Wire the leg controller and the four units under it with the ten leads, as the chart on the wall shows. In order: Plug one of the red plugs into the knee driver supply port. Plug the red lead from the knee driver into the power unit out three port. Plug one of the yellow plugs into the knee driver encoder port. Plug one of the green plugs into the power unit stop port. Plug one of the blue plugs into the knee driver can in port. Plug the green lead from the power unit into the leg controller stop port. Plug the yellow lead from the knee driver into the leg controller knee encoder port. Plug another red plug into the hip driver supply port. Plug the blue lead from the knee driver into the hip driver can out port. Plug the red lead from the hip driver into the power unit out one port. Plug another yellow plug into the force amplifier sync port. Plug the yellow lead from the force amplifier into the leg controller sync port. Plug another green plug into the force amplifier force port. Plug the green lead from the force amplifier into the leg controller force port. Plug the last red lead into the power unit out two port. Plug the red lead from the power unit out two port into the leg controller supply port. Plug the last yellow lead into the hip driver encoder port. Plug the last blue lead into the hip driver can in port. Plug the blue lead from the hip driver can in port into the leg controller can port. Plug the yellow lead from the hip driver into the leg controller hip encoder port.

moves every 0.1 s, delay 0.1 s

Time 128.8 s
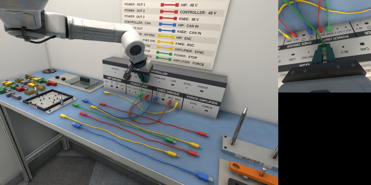C526 R514573428527581553410500545016e422508369

R503500506
R504500508e505497504
R505500509
R505500510
R504500508
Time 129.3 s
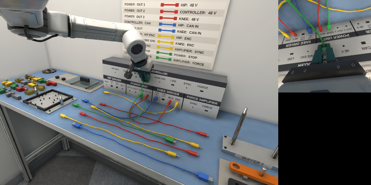C526 R515573430526581552410500545016e424507370

R504500508
R504500507
R502500504
R500500500
hold
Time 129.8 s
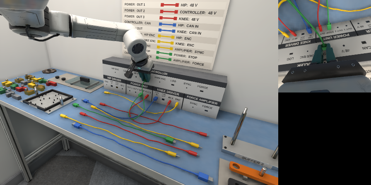C526 R515573430526582552410500544016e424507371

R500500500
hold
hold
R500500500501500500510
R500500500501500500507
hold
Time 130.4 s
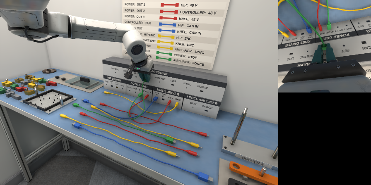C526 R515573430527580553411500545016e423507370

hold
hold
hold
R499495499
R498486497500499500500
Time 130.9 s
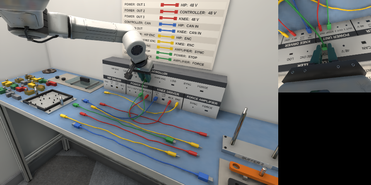C526 R514573430527580553410500545023e423507370

R492480494500495500500
R485482491499489499500e490492496
R478488489499484499500e489496494
R475492489500482499500e490500493
R473497492500481499500
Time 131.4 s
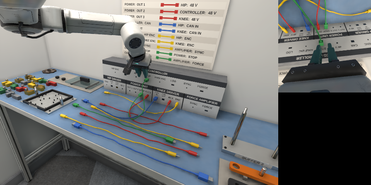C526 R509566427520580556405501532023e419504368

R471502496500481499500
R471506501499481500500
R471508505499481500500
R473510509500481500500e498509496
R474511510500481499500e500509497
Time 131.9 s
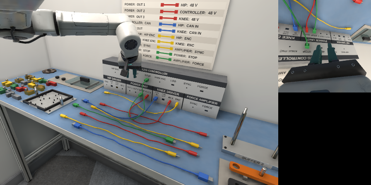C526 R494567425501581559400503498023e415508364

R475512511500481499500e503508499
R475512512500481500500
R476512512500481500500
R476512512500481499500
R476512512501481499500
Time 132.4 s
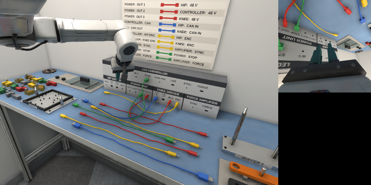C526 R481573431482581556407504465023e417513363

R477512512501481500500
R477512512500481500500e508508502
R478512512500482499500e508506503
R478512513501482499500e509507503
R479513514501481500500e512508504
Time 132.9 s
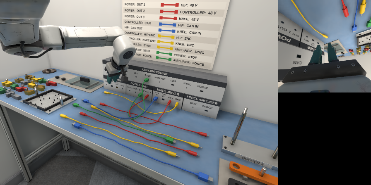C526 R468580437465581548424506435023e420519363

R483514515501481500500e517507507
R488514517501481499500
R493514517501483499500
R497512516501485500500
R500508512501490500500
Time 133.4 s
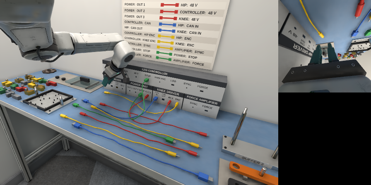C526 R460587445452581535450507414023e429523367

hold
hold
R500499500500500500500
hold
hold
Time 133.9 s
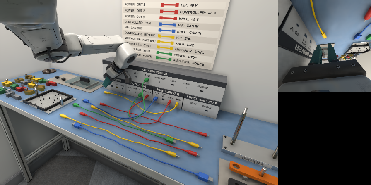C526 R460589448449581531458508410023e435523370

R500510500500501500497
R500520500500501500497
R501525500
R502522501500501500500
R501517500e506505500
